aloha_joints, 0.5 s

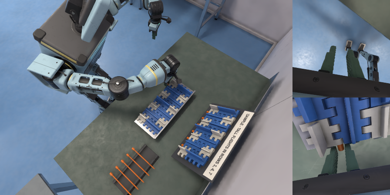R joints 117 -4 -90 53 -91 90 -103, 586 44 55, 0 -1 -100, -33 -94 1, 17. L joints 140 72 -101 126 -78 94 -126, 394 330 132, 0 -1 -100, 0 -100 1, 24. Torso joints 397. Base. Camera 661 -504 962, -16 40 -90, 93 36 -1
[2.443, 1.258, -1.771, 2.197, -1.370, 1.637, -2.206, 0.22, 2.039, -0.075, -1.565, 0.923, -1.585, 1.575, -1.805, 0.15, 0.397, 0.000, 0.000, 0.000]

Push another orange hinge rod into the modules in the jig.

[2.443, 1.256, -1.770, 2.198, -1.369, 1.637, -2.203, 0.22, 2.072, 0.022, -1.544, 1.098, -1.565, 1.610, -1.725, 0.15, 0.397, 0.000, 0.000, 0.000]
